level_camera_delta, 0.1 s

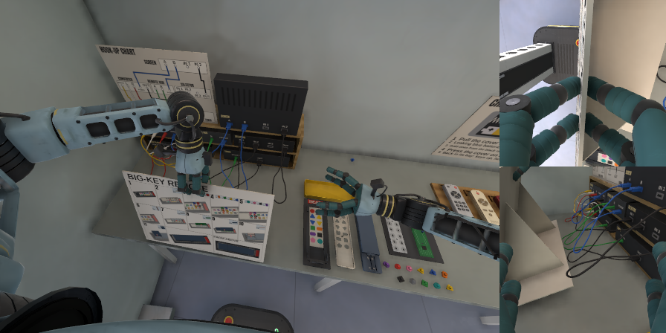R 223 515 316, -89 17 41, 42 0 91, 112, tips 19 -66 131, 19 66 131, -19 67 131, -19 -66 131. L -145 474 293, -5 96 -27, 14 27 95, 0, tips 19 6 130, 19 -7 130, -19 -8 129, -19 4 131. Base. Head 9 52. Camera 1550, 0 79 62, 100 0 0

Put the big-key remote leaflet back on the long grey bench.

R500500500500500500500i500500500m500500500r500500500 L501506502500502499501t500486493i499528481m499526482r499474484 B500500500
